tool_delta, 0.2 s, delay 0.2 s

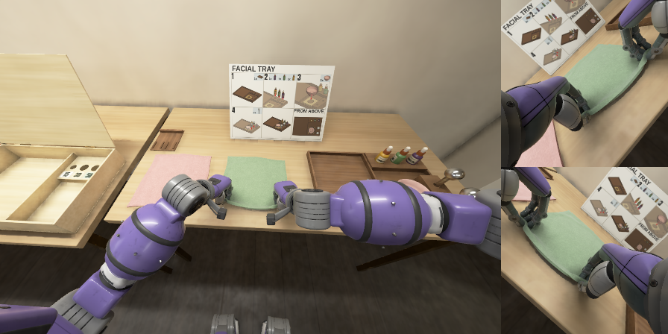R 94 504 252, 0 100 1, -14 -1 99, 3, tips 16 40 122, 21 57 124, 4 58 125, -13 54 121. L -87 505 272, 0 100 1, -35 1 -94, 2, tips 16 -42 121, 21 -59 124, 4 -59 124, -13 -57 122. Base. Head 3 51. Camera 520, 0 77 64, 100 0 0

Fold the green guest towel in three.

R497508484501500500497t500509497i500494498m500496499r500500500 L497492484499499500498t500492497i499507498m500502500r500501500 B500500500
